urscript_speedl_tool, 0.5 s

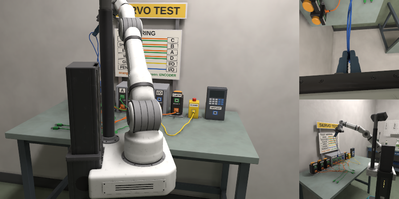R -308 37 1481, -63 77 9, -14 0 -99, 5. Base. Camera 557, 1 27 96, 100 -2 0

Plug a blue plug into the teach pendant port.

speedl(in_tool([-0.008, -0.001, -0.013, 0.00, 0.00, 0.00]), a=5)
rq_move(240)
set_base([0.000, 0.000, 0.000])
